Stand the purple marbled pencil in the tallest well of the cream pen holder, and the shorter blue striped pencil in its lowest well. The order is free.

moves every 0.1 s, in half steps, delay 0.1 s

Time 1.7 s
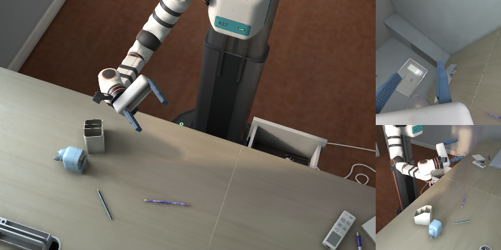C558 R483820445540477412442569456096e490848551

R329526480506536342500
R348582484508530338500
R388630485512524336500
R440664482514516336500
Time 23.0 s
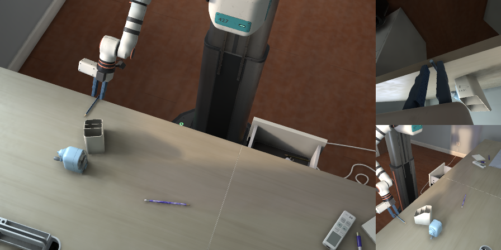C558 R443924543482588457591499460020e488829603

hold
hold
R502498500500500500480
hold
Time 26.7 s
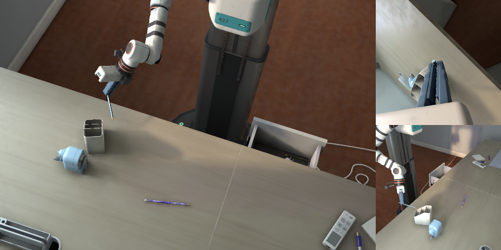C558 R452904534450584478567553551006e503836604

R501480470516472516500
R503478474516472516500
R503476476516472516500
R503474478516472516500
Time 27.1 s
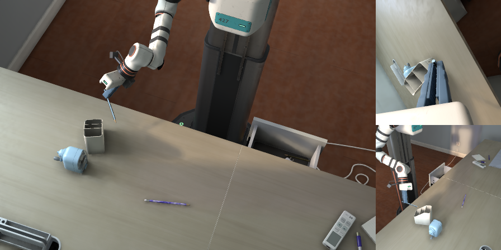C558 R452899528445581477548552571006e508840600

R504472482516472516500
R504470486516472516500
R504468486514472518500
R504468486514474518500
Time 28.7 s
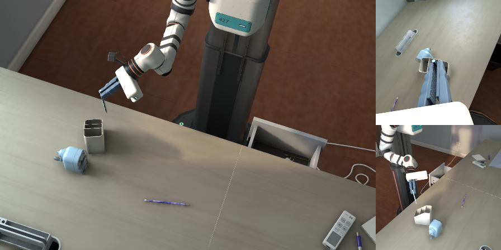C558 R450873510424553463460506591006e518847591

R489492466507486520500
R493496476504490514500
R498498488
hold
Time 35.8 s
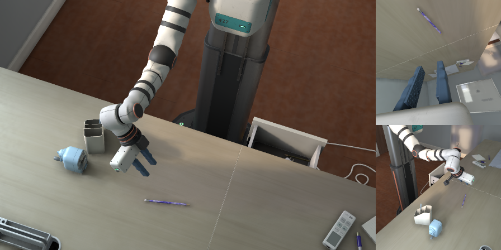C558 R496871443553580473546499589034e501830517

hold
R502502502
R502510502e498510500
R502524502e498526498
R502538502e500538498
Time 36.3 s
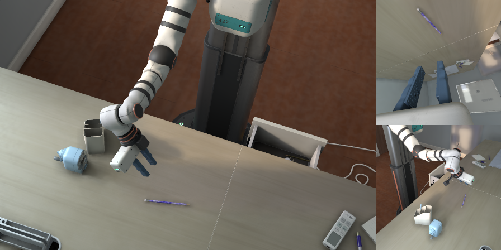C558 R496872443553580473546500589034e501831517

R502546500e500540498
R502550500e500540500
R502544502e500540500
R502538502e500540500
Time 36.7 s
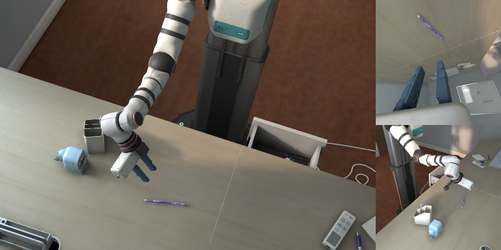C558 R496882443553580473546499589034e501839517

R502536502e500540500
R502538502e500540498
R502538500e500538498
R502536500e500538498
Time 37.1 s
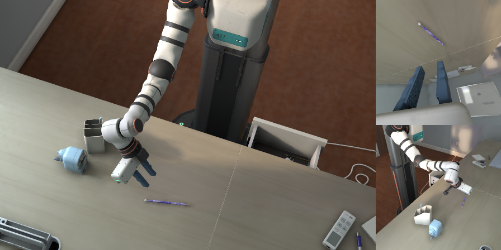C558 R496891443553580473546499589034e501848517

R504536502e500540500
R504538502e500540500
R502538502e500538498
R502536500e500538498
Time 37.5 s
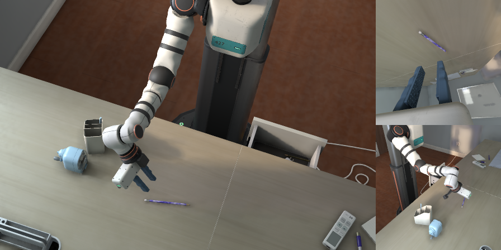C558 R496899443553580473546499589034e501857517

R502528500e498540498
R502514502e500528500
hold
hold
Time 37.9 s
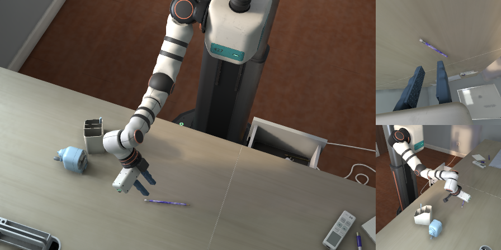C558 R496905443553580473546499589034e501865517

hold
hold
hold
R510522496500498500500
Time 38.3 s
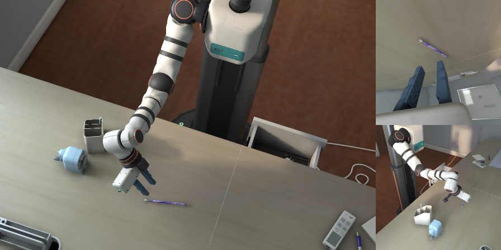C558 R496905443553580473546499589034e501865517

R518546492
R520558489498498502500
R516560492
R510550498
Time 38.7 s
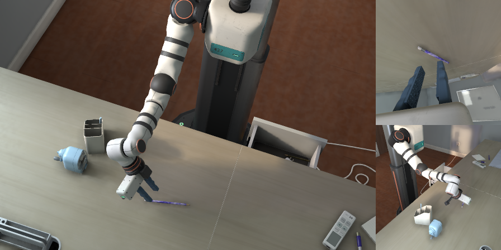C558 R499915441553580474544500590034e503863515

R506534500
R504520500
R502514502500500500494
R500508514
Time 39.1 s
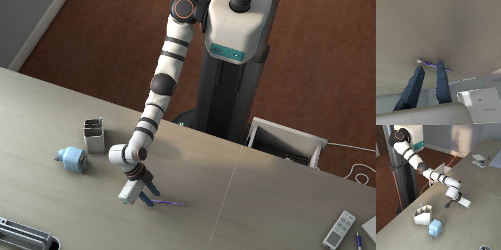C558 R500923441553580474544500590034e503861513

R499502526500500502490
R501500534
R503500532500500500496
R505502522
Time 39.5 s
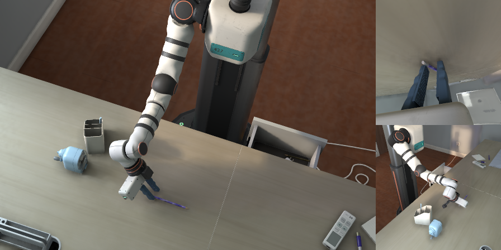C558 R500923446553581473544501590021e504868518

R504502512
hold
hold
R502502506502500500487
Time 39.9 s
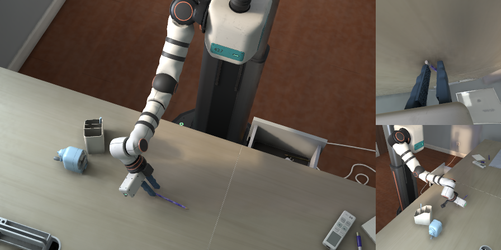C558 R500923448553581473544501590020e504870521

hold
R502502504500500500500
R502502502500500500497
hold
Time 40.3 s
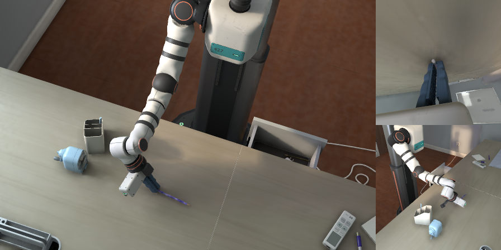C558 R500923448553580473545500590006e504871522

hold
R502500502
R500494502
R500486502
R498472504
R494458504
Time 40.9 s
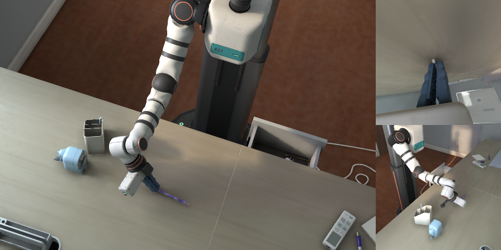C558 R500922448553580474545500590006e504871522

R492448504
R494446506
R494450506
R494458504
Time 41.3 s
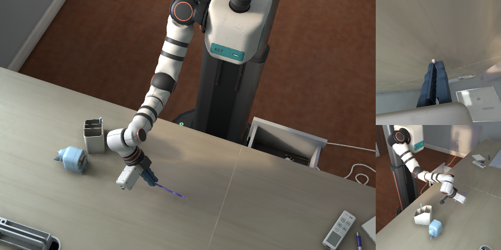C558 R498912449553581473545500589006e503871523

R498474502
hold
hold
hold
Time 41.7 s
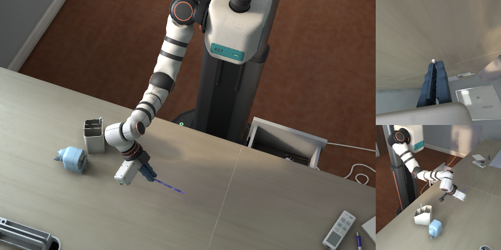C558 R497906450553581473545500589006e502871523

R496494500496500508500
R488490500494500516500
R480484503491500524500
R474478503489500530500
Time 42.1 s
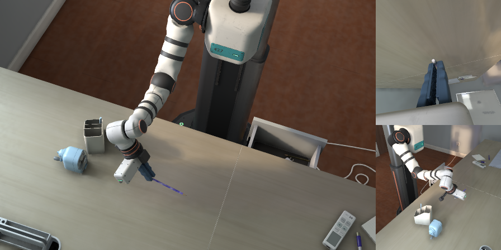C558 R495905450546584471544507589006e503872523

R470474503489498534500
R468472505489498536500
R466470507489496536500
R464468509491496536500
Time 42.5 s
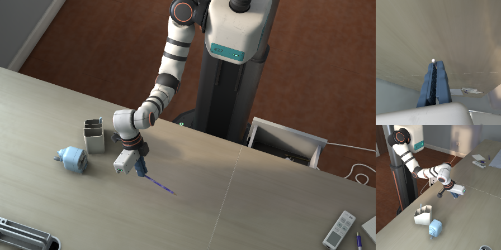C558 R487899450524590463539526588006e507874525

R460464513493494536500
R458462515493492536500
R456460519495492536500
R455458523497490536500
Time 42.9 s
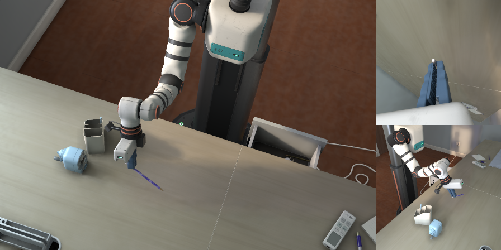C558 R478891453501591458526541588006e509875525

R453454525499488536500
R451452527501488536500
R453452529503488536500
R453452533507488536500
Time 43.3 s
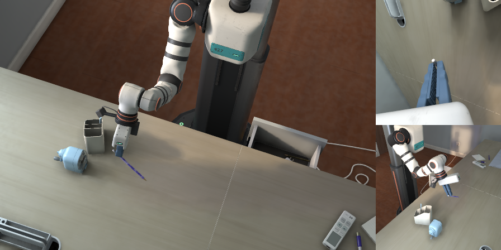C558 R467881459481588456506546589006e508875526

R453452535509488536500
R455450535511488534500
R457450537513490534500
R459452537515492534500
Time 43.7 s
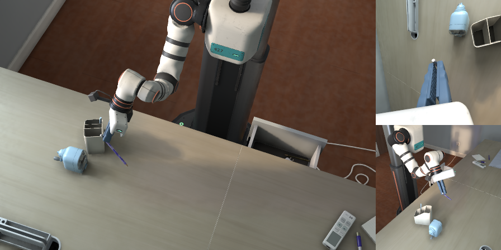C558 R456870466462583459486539591006e505874526

R461452539515492534500
R463452541517494534500
R465458541519496532500
R469466541521498531500
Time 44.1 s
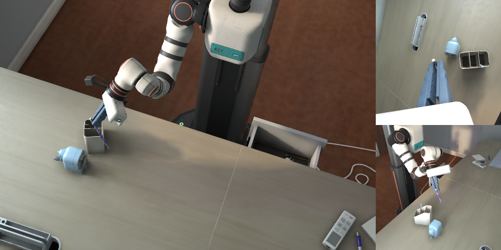C558 R448860475444575466473523594006e502873525

R473478541521498529500
R479490537521500525500
R485498528517500520500
R490502518510500514500
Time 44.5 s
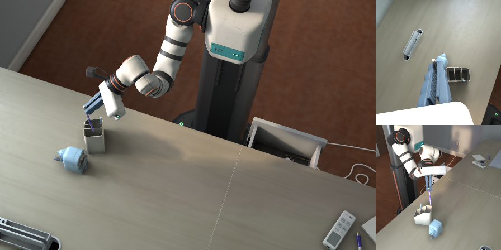C558 R442856483430567476469502595006e501874527

R496502510506502508500
hold
R504500500
hold
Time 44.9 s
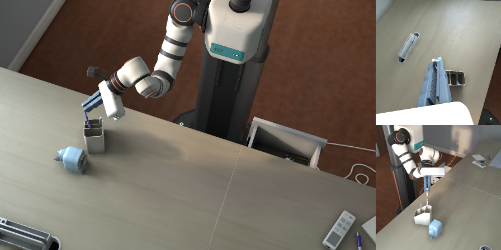C558 R440856485427564478470497595006e502875529

R502502500
R502520500498500500500
R502540500
R502554502498500502500
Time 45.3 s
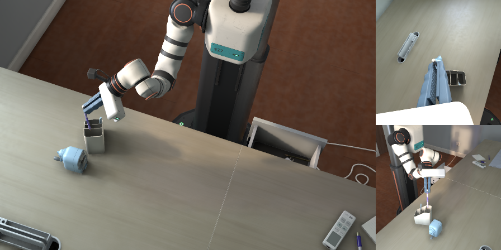C558 R440860485427564478470498595006e503876530

R502562502
R500566500498500500500
R500568498498500500500
R500568498
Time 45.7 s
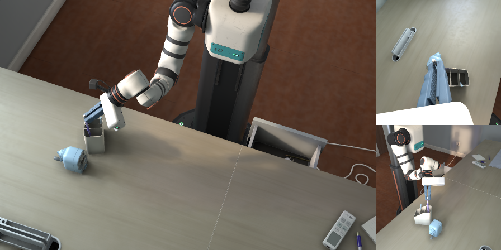C558 R440874485426564478470499595006e506882539

R502566500
R502554500
R502540500
R502528500
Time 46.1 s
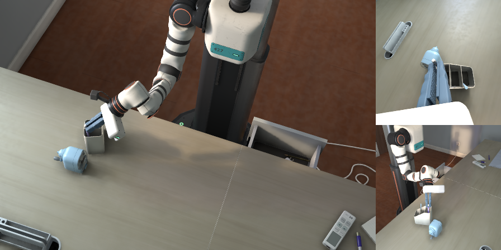C558 R440887484426564478470499595006e509885547

R502518500
R502508500
R502502500
hold
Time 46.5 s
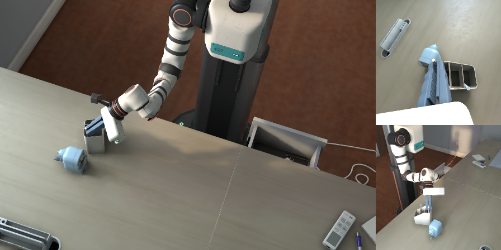C558 R440891484426563477470499595006e509885549

hold
R502498502500500500510
hold
hold
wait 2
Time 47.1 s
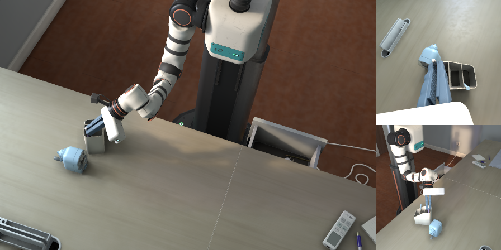C558 R440891485426564477470499595006e509885549

hold
R502496500
R510486506
R520472511500500500540
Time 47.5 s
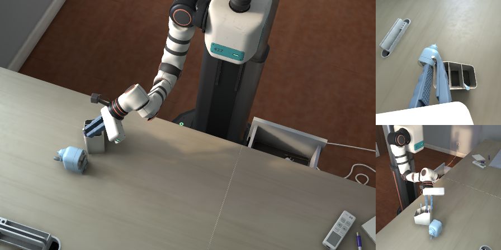C558 R440891485426564477470499595016e509885549

R530454513500500500540
R534440513500500500540
R534434511500500500540
R530436507500502500526
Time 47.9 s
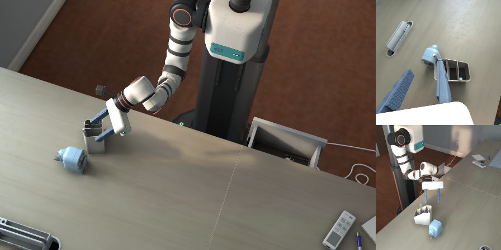C558 R445881487426563477469499595070e514885546

R522450505
R514466504
R506480502
hold
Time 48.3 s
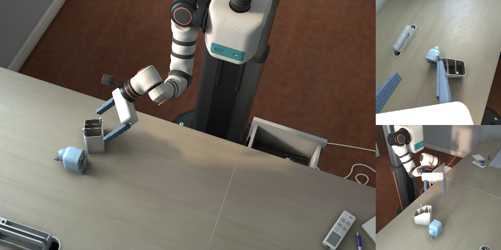C558 R450870489426563477470499595096e518883538

hold
hold
hold
hold
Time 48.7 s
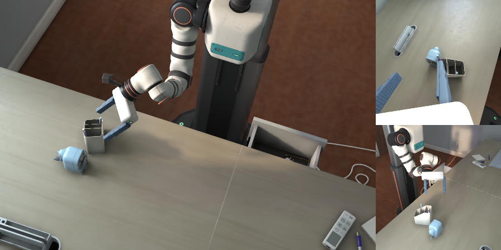C558 R450869489426564477470499595096e518883538

hold
hold
hold
hold
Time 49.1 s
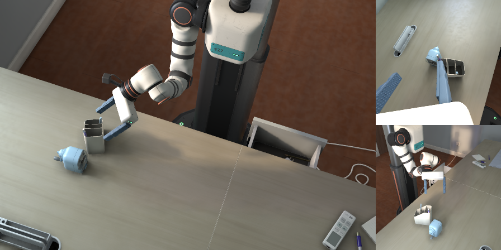C558 R450870489426564477470499595096e518883538

hold
hold
hold
hold
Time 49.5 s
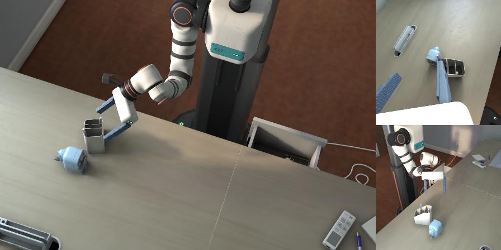C558 R450870489426564477470499595096e518883538

done
